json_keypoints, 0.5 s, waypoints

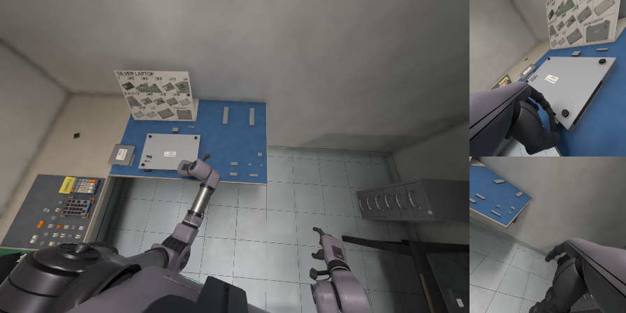R 231 -330 978, 0 0 -100, 100 0 0, 56, tips 15 -2 124, 25 95 126, 5 44 74, -11 40 66, -27 38 60. L 368 324 881, 1 1 -100, -6 -100 -1, 19, tips 15 -22 124, 22 -68 125, 5 -45 62, -12 -43 55, -28 -40 51. Base. Head 19 69. Camera 213 18 1710, 34 12 -93, 32 -95 0
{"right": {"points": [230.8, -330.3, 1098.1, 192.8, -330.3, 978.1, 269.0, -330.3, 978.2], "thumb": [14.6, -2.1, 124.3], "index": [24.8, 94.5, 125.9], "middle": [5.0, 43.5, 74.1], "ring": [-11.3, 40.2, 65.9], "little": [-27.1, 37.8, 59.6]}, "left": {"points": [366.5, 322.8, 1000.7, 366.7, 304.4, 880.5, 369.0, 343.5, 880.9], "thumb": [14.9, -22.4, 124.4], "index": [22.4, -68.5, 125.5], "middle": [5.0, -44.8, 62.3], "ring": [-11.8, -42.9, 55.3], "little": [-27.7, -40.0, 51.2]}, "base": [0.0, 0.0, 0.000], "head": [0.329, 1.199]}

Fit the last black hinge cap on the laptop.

{"right": {"points": [231.0, -330.3, 1098.2, 193.0, -330.4, 978.2, 269.1, -330.4, 978.2], "thumb": [14.8, -1.4, 125.0], "index": [24.9, 94.5, 125.9], "middle": [5.0, 43.4, 73.9], "ring": [-11.4, 40.4, 65.8], "little": [-27.1, 38.0, 59.3]}, "left": {"points": [353.4, 352.9, 985.8, 358.7, 343.3, 865.6, 348.1, 365.3, 865.9], "thumb": [19.8, -48.5, 116.4], "index": [20.4, -43.0, 116.5], "middle": [5.0, -44.9, 62.2], "ring": [-11.6, -42.6, 55.6], "little": [-27.5, -40.1, 51.1]}, "base": [0.0, 0.1, 0.000]}
